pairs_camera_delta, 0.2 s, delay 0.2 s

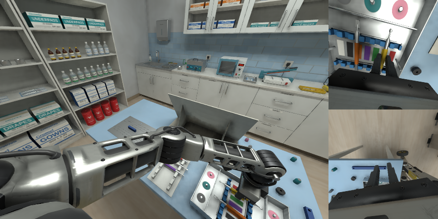R 493 346 171, 0 83 55, -37 51 -77, 22. L 295 329 431, 0 83 55, 63 -43 65, 14. Base. Camera 533, 0 -83 -55

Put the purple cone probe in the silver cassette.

L: position x=-6 y=-36 z=-20 rotation rx=-0.5 ry=+0.0 rz=+0.0 grip=+7 | base forward=+0 left=+0 turn_left=+0.0
